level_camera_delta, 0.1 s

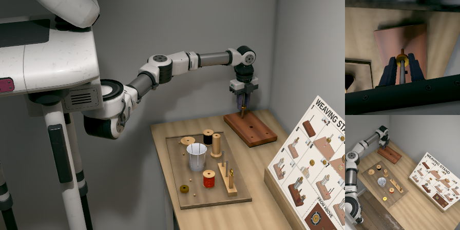R 259 928 1629, 0 100 0, 89 0 45, 24. Base. Camera 1857, -2 51 86, 100 4 0

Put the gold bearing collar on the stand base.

R500500501500500500521
